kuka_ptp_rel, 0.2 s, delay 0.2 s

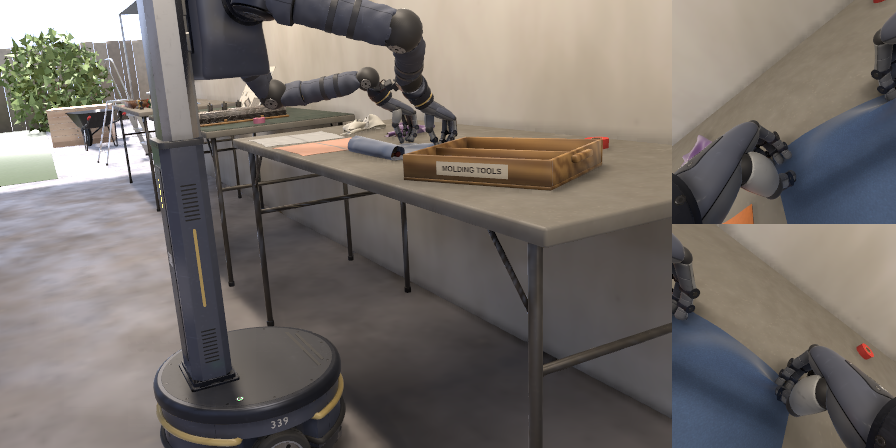R joints 70 30 -100 86 34 -54 83, 605 -105 821, -1 7 -100, 100 -3 -1, 0, tips 16 44 122, 21 56 125, 4 56 124, -12 53 121, -28 55 109. L joints 36 18 -47 85 15 -67 45, 612 85 823, 1 -7 -100, -100 3 -2, 17, tips 15 -31 124, 21 -63 125, 4 -63 125, -12 -62 122, -28 -64 109. Torso joints 738. Base. Camera -418 -1678 1086, 39 89 -25, 91 -42 -8

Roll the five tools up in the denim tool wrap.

R: PTP_REL {A1 0.00, A2 0.02, A3 0.00, A4 0.08, A5 -0.04, A6 -0.05, A7 0.04}
R: GRIP(0.4)
L: PTP_REL {A1 -0.12, A2 -0.07, A3 -0.04, A4 -0.24, A5 -0.14, A6 0.30, A7 0.03}
L: GRIP(36.2)
